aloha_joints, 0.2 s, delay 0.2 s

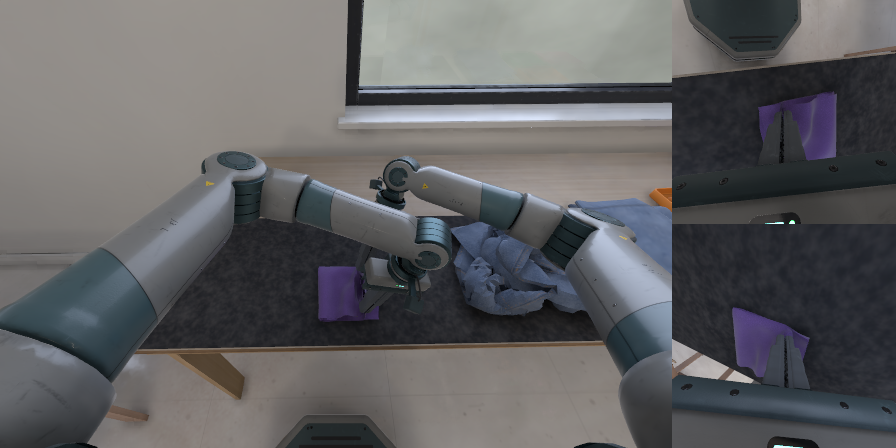R joints 63 30 -76 93 -88 85 53, 530 -68 35, -33 30 -89, 5 -94 -34, 2. L joints 77 -6 -104 98 81 -98 110, 419 -72 31, 0 34 -94, -6 94 34, 2. Torso joints 732. Base. Head 0 49. Camera 134 -2 654, 66 0 -75, 0 -100 0
[1.347, -0.097, -1.817, 1.718, 1.412, -1.718, 1.921, 0.02, 1.093, 0.515, -1.324, 1.626, -1.532, 1.486, 0.926, 0.01, 0.732, 0.000, 0.000, 0.000, 0.000, 0.851]

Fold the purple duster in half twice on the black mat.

[1.345, -0.113, -1.814, 1.700, 1.415, -1.721, 1.920, 0.02, 1.091, 0.530, -1.321, 1.632, -1.530, 1.486, 0.917, 0.00, 0.732, 0.000, 0.000, 0.000, -0.001, 0.851]
